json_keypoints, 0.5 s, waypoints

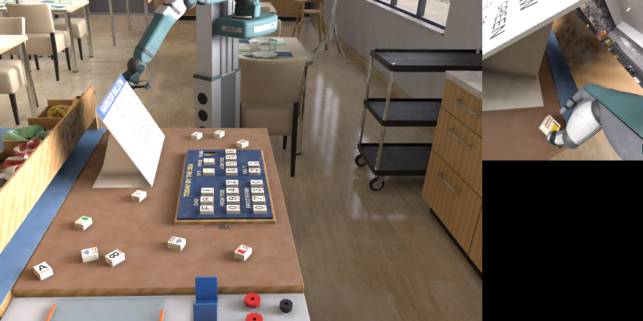R -98 -693 853, -3 1 -100, -19 -98 -1, 25, tips 15 19 125, 15 75 125, 7 44 74. Base. Camera 1285 -1894 1540, -49 75 -44, 83 55 2
{"arm": {"points": [-93.9, -694.6, 973.2, -93.7, -670.9, 853.4, -102.3, -714.9, 853.1], "thumb": [15.2, 19.3, 124.6], "index": [15.2, 74.6, 125.2], "middle": [6.6, 43.7, 73.7]}, "base": [0.0, 0.0, 0.000]}

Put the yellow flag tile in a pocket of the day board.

{"arm": {"points": [-100.5, -695.5, 940.3, -100.9, -672.3, 820.4, -109.6, -716.5, 820.4], "thumb": [14.5, 19.0, 124.5], "index": [15.3, 74.8, 125.2], "middle": [6.6, 43.8, 73.6]}}
